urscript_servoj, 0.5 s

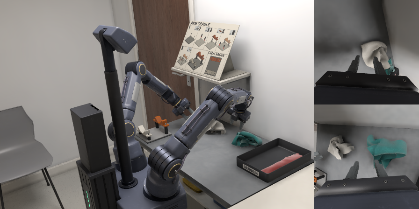R joints -8 53 14 64 -11 52 4, 636 1 114, 19 42 -89, 28 -89 -36, 46. L joints 14 35 -16 88 44 43 -12, 582 326 67, 48 -43 -77, 57 -51 64, 40. Torso joints 430. Base. Camera -540 -1269 913, 46 82 -35, 85 -52 -11
servoj([-0.1368, 0.9269, 0.2383, 1.1129, -0.1908, 0.9055, 0.0779]) # right
rq_move(148) # right
servoj([0.2521, 0.6174, -0.2709, 1.5314, 0.7721, 0.7456, -0.2103]) # left
rq_move(163) # left
set_torso([0.430])
set_base([0.000, 0.000, 0.0000])

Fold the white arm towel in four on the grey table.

servoj([-0.0983, 1.0915, 0.4011, 0.9840, -0.0887, 0.9093, -0.1020]) # right
set_base([0.000, 0.000, 0.0001])
